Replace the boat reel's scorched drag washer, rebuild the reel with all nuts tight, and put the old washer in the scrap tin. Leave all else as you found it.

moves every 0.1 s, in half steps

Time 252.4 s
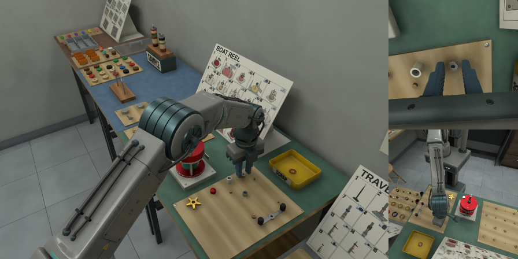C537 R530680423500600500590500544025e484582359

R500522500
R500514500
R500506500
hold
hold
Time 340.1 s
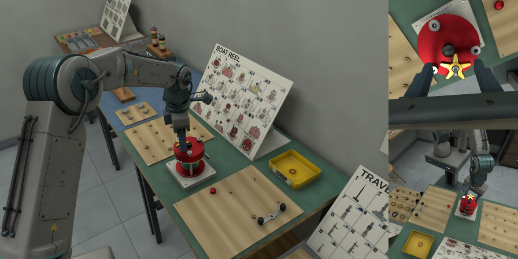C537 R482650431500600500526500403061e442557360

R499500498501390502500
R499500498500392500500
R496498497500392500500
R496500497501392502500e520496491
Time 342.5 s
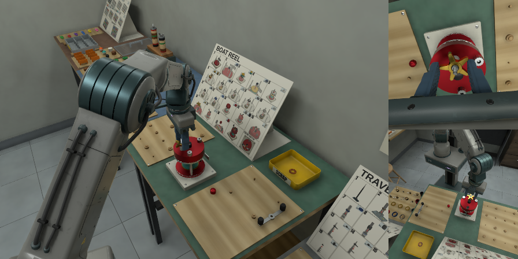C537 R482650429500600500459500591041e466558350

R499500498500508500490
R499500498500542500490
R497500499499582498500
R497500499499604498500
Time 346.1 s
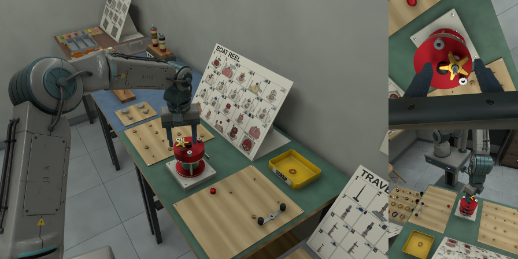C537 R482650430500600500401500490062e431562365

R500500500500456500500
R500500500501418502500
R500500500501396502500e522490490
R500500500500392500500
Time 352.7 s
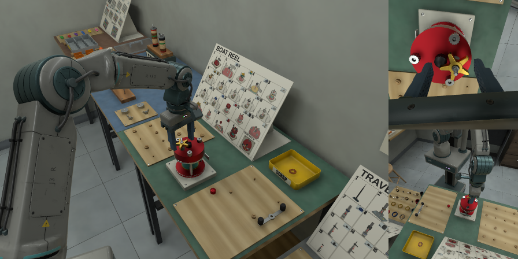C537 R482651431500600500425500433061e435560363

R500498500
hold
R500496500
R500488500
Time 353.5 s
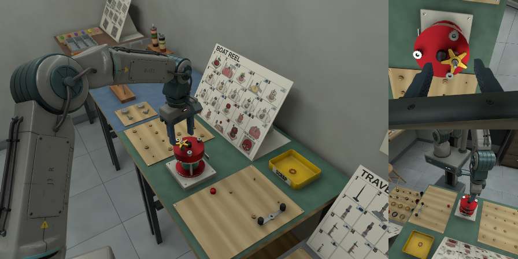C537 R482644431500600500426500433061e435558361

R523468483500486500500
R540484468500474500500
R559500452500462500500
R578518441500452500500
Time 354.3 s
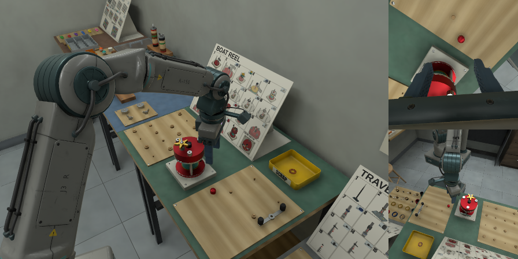C537 R507649411500600500471500404061e451555354

R584552434500446500500
R584550434500446500500e559514490
R585550436500446500500e562518491
R583552436500446500500e566522486
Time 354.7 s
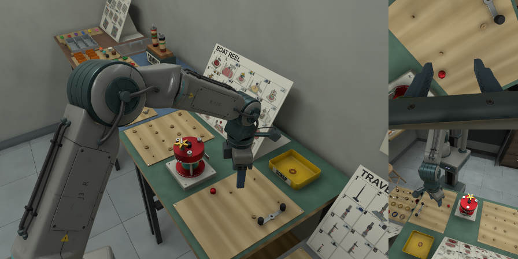C537 R525659398500600500509500400061e463558352

R585552436500446500500e570526480
R579548438502450499500e566526480
R569544445502456499500
R550538461500468500500
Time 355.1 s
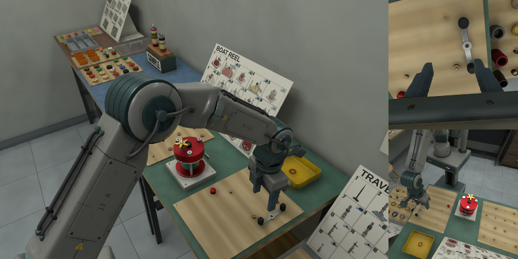C537 R541670385500600500543500410061e477563348

R533530476500478500500
R515516489
hold
R500500500500500500500
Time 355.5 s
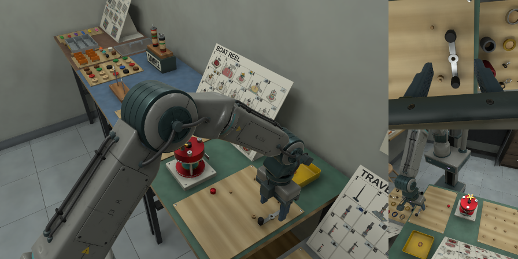C537 R545674382500600500552500415061e481565347

R500500500
R500504500500500500468
R499520498
R500538500
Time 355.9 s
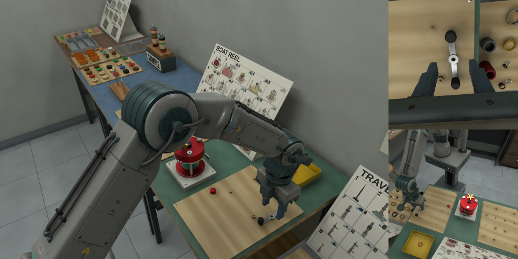C537 R545675382500600500552500415031e482566347

R500542500
R500530500
R500514500
hold
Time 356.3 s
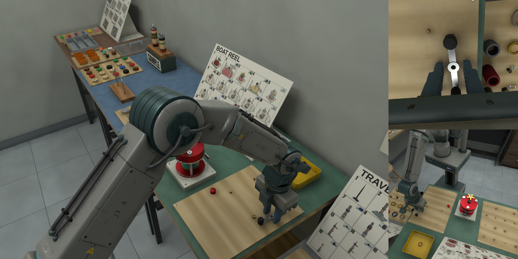C537 R545682382500600500552500415029e484569348

hold
R500500500
R500500500500498500471
hold
hold
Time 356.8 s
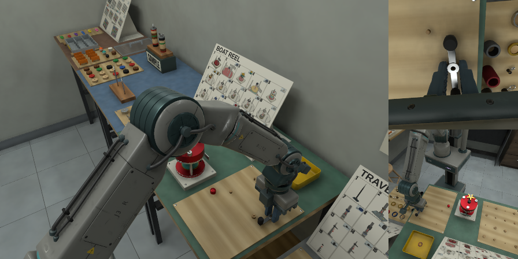C537 R545682382500600500553500415017e484569348

hold
R500498500
R500488500
R500474500
R500460500
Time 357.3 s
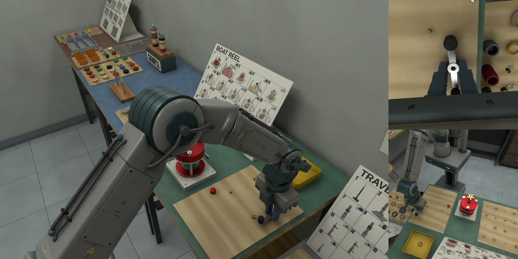C537 R545679382500600500553500415017e483568348

R500454500
R500466500
hold
hold
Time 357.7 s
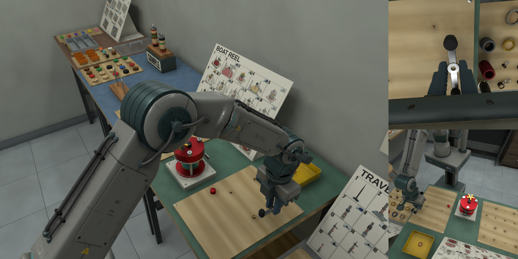C537 R545673382500600500553500415017e481565346

hold
R490488507500494500500
R477478517500484500500
R455466532500470500500
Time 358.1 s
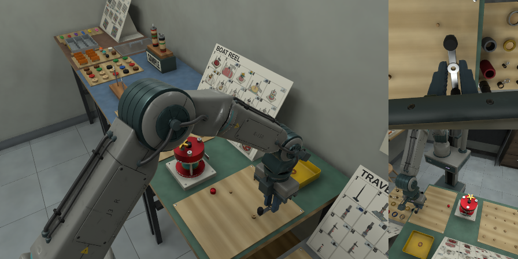C537 R543671384500600500557500418017e480564346

R439458544500458500500
R427450557500448500500
R418448561500442500500
R415448563501440502500
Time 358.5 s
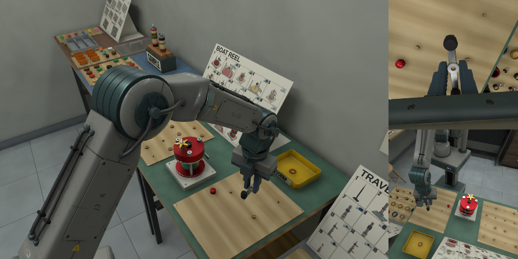C537 R529662394500600500581500442017e472557345

R415448563501440502500
R415448563500442500500
R415446564500440500500
R415446564500440500500
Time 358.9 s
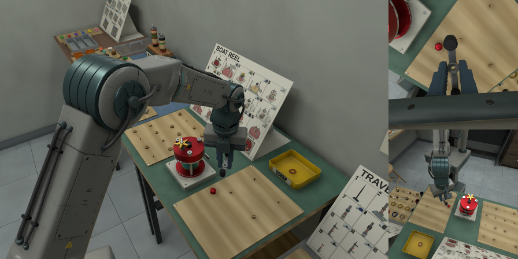C537 R511651408500600500598500481017e464553345

R415448564501440502500
R414454565501440502500
R414460565500440500500
R418474561500444500500e474506524
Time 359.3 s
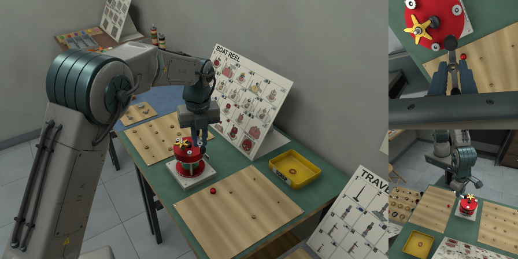C537 R494641421500600500597500524017e458551346

R427490552500450500500
R447510538500464500500
R469522523500478500500
R487518510501490502500
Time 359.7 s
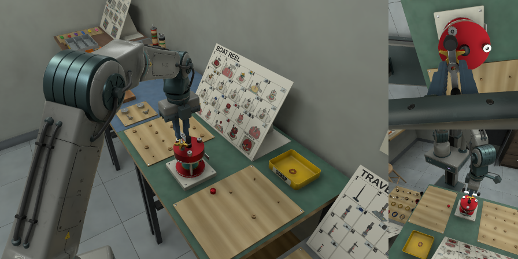C537 R482642429500600500587500549017e455554351

R495508504501496502500
R500500500
hold
hold
hold
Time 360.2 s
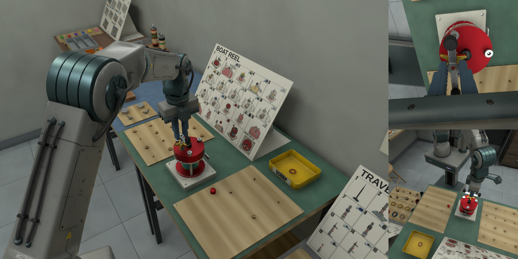C537 R482643430500600500586500551017e455554351

R500504500
R500508500
R500512500
R502514499
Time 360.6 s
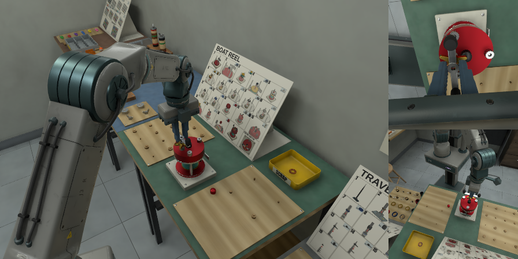C537 R482645430500600500586500550017e456555352

R501518497
R499516498
R500510500
R500504500
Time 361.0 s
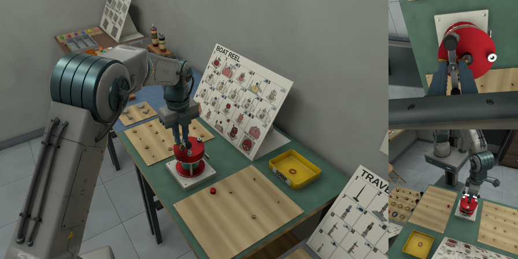C537 R482647430500600500586500550017e456555353

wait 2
R500500500500500500514
R500498500500500500512
hold
R500496500
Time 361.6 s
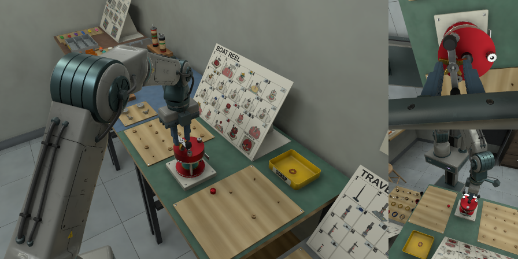C537 R482647430500600500586500550029e456555353

R502488499
R502476499
R499466498
R499460498
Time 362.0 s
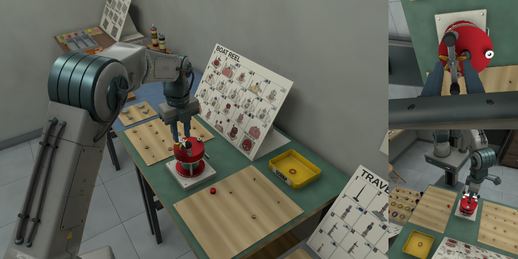C537 R482643430500600500586500550029e456554351

R507462492500496500500
R518470482500492500500
R535482466500486500500
R550492452500478500500
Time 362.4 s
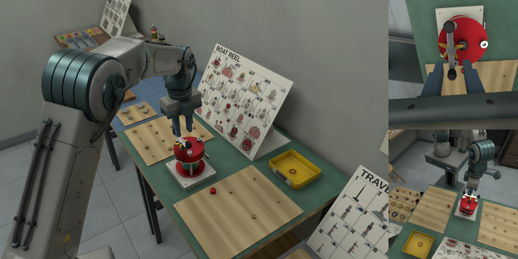C537 R485637427500600500583500555029e456551348

R560506440500474500500
R562518440500472500500
R556540445500474500500
R548560453500478500500
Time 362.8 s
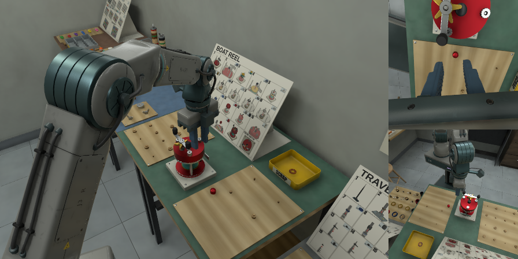C537 R497641415500600500572500570029e462549341

R539574461500482500500
R531578468500486500500
R521570479500490500500
R512560488500494500500
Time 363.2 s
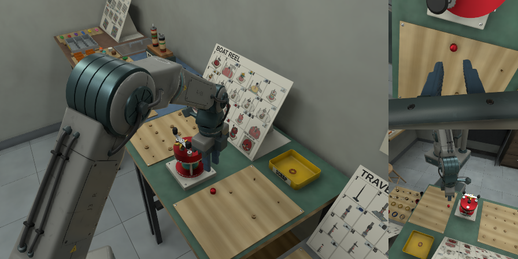C537 R504656408500600500564500577029e468553341

R506558493
R503558496
R500552500e507520523
R498544501
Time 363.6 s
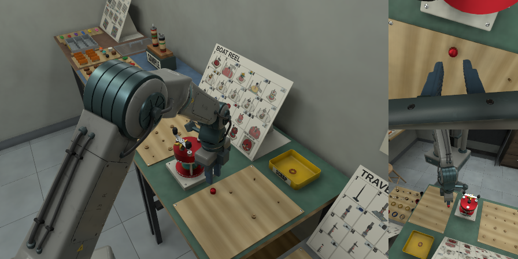C537 R505668407500600500563500578029e471557345

R499532498
R499522498
R500512500
hold
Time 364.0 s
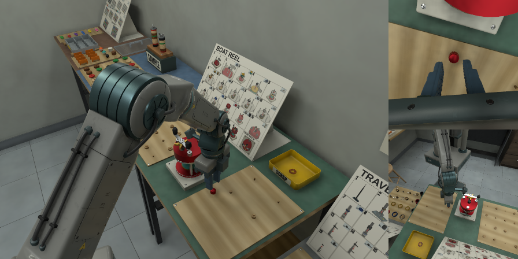C537 R505673407500600500563500578029e472559347

hold
hold
hold
R500520500
R500538500
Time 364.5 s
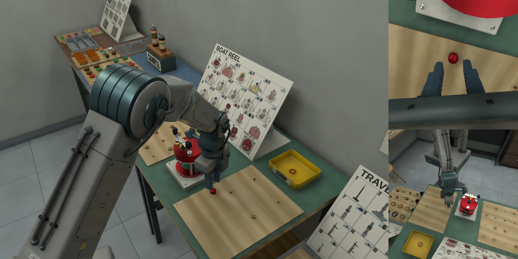C537 R505674407500600500563500578029e472559348

R500542500
R500530500
hold
hold
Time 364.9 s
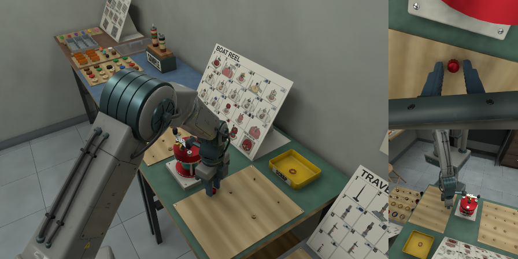C537 R505681407500600500563500578029e474563350

R502500499
hold
hold
hold
R498500501500500500471
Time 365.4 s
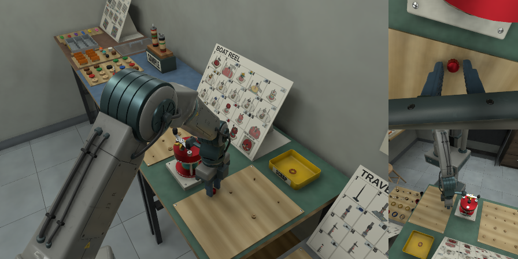C537 R505681407500600500563500578029e474563350

hold
R500500500
hold
R502494499
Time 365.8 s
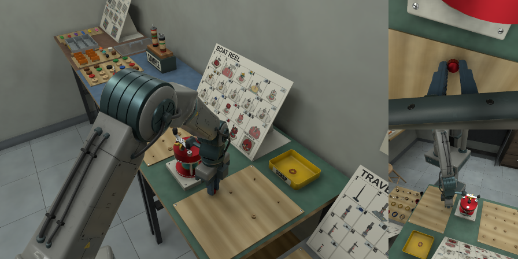C537 R505681407500600500563500578017e474563350

R500482500
R500466500
R500454500
R500458500
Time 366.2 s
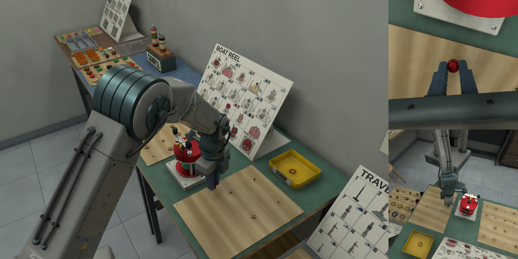C537 R505673408500600500563500578017e472560348

R500476500
hold
hold
hold
R499486498
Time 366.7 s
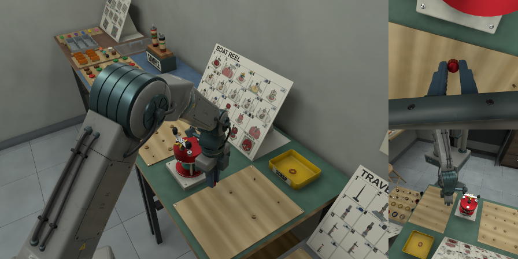C537 R505672407500600500563500578017e472558347

R500468500
R500450500
R498440501500498500500
R494434505500488500500
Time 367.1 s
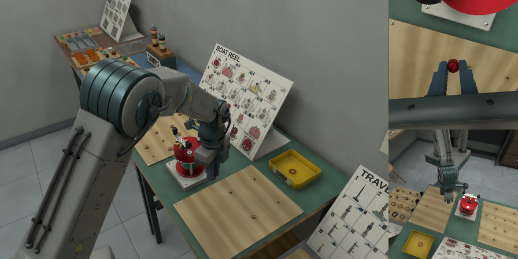C537 R505663408500600500562500578017e469555344

R488428512500474500500
R479420521498456501500
R470414530498440501500
R461416539500426500500
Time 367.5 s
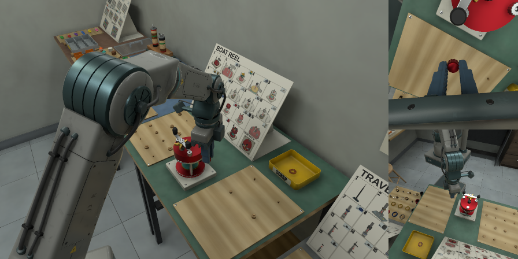C537 R501647411500600500538500593017e466551340

R456426543501416502500
R452450547501408502500
R452476549501404502500e499512521
R452492549501408502500
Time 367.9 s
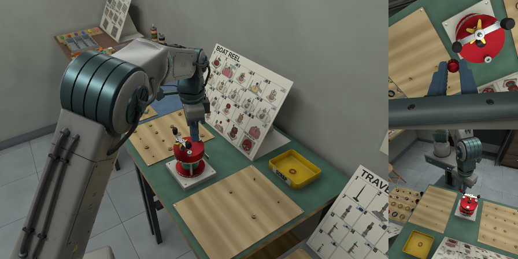C537 R491636421500600500476500597017e466551341

R456496543500418500500
R465502534500434500500
R473506526503448501500
R480514518503462501500
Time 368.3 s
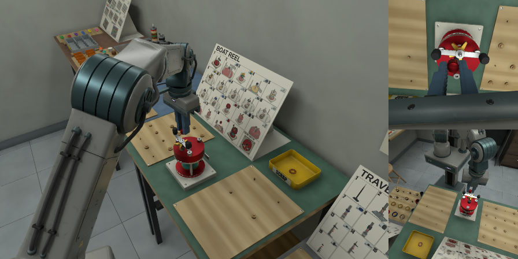C537 R484636428500600500432500574017e466554345

R487518510500476500500
R494522505500488500500
R497522504
R500518500
